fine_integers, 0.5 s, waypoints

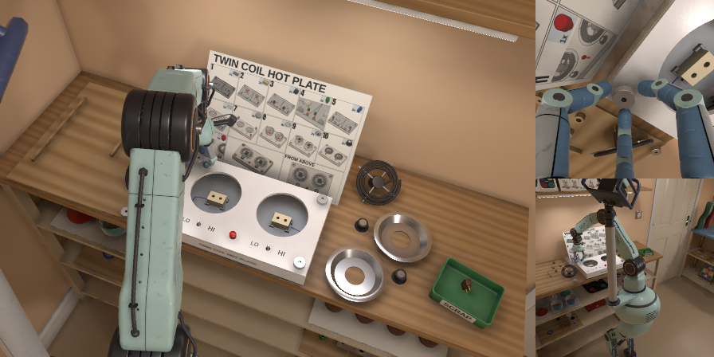R 499 177 77, 1 1 -100, -99 -13 -1, 36, tips 0 -26 146, 23 13 147, -23 13 147. Base. Camera -177 -218 1030, 57 17 -80, 35 -94 5
49863,17705,7748,-23537,20661,-32,3633,0,-2601,14624,2267,1300,14669,-2293,1299,14661,0,0,0

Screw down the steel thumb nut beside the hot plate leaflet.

49842,17813,7787,-20096,24149,-13,841,0,-1348,14322,718,485,14188,-812,502,14174,2,5,0
